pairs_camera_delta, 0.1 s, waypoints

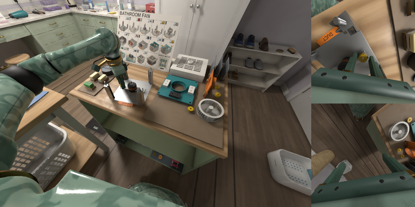R 423 -9 198, 0 63 78, -72 -54 44, 110. L -181 -105 556, 0 63 78, -52 -66 53, 35. Base. Head 14 51. Camera 1261, 0 -63 -78

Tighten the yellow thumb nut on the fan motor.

R: position x=+0 y=+0 z=+1 | L: position x=+0 y=+0 z=+0 rotation rx=-0.1 ry=-5.2 rz=-6.4 grip=+1 | base forward=+0 left=+0 turn_left=+0.0
